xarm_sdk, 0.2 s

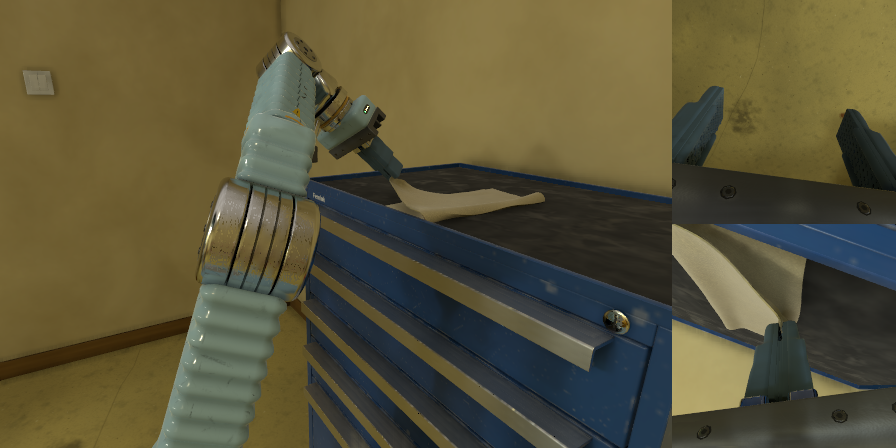R 241 -613 1020, -19 -71 -68, 87 20 -46, 1. L 425 202 934, 0 0 -100, 0 100 0, 94. Camera -294 -200 1126, 83 -48 -29, -50 -87 0
right.set_servo_cartesian([241.2, -613.4, 1019.8, -146.2, 35.1, 124.3])
right.set_gripper_position(13)
left.set_servo_cartesian([424.6, 202.2, 934.4, 179.9, -0.1, -180.0])
left.set_gripper_position(850)

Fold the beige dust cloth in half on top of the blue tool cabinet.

right.set_servo_cartesian([241.7, -612.2, 1020.3, -146.6, 34.7, 124.6])
right.set_gripper_position(20)
left.set_servo_cartesian([424.7, 202.3, 934.6, 180.0, -0.1, -180.0])
